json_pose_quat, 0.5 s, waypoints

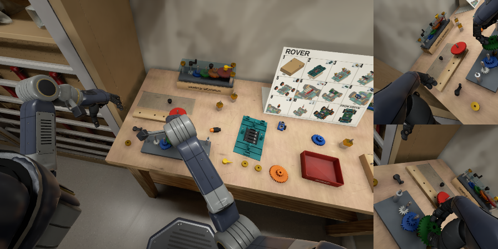R 436 139 102, 0 0 -100, 93 37 0, 18, tips 15 31 123, 23 64 125, 5 64 125, -10 43 56, -22 42 51. L 439 387 163, 0 0 -100, -90 43 0, 90, tips 15 6 124, 24 -99 125, 7 -99 125, -10 -40 66, -21 -39 59. Base. Head 12 55. Camera 103 17 685, 56 12 -82, 21 -98 0
{"right": {"position": [0.436, 0.139, 0.102], "rotation": [0.000, -0.562, -0.827, 0.001], "gripper": 0.018, "thumb": [0.015, 0.031, 0.123], "index": [0.023, 0.064, 0.125], "middle": [0.005, 0.064, 0.125], "ring": [-0.010, 0.043, 0.056], "little": [-0.022, 0.042, 0.051]}, "left": {"position": [0.439, 0.387, 0.163], "rotation": [0.001, -0.536, 0.844, 0.001], "gripper": 0.090, "thumb": [0.015, 0.006, 0.124], "index": [0.024, -0.099, 0.125], "middle": [0.007, -0.099, 0.125], "ring": [-0.010, -0.040, 0.066], "little": [-0.021, -0.039, 0.059]}, "base": [0.000, 0.000, 0.000], "head": [0.209, 0.961]}

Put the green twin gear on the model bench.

{"right": {"position": [0.436, 0.139, 0.111], "gripper": 0.003, "thumb": [0.016, 0.047, 0.118], "index": [0.022, 0.056, 0.123], "middle": [0.005, 0.056, 0.122], "ring": [-0.011, 0.043, 0.055], "little": [-0.021, 0.042, 0.051]}, "left": {"thumb": [0.015, 0.005, 0.124], "index": [0.024, -0.100, 0.125], "middle": [0.007, -0.100, 0.125], "little": [-0.022, -0.039, 0.059]}, "head": [0.208, 0.959]}
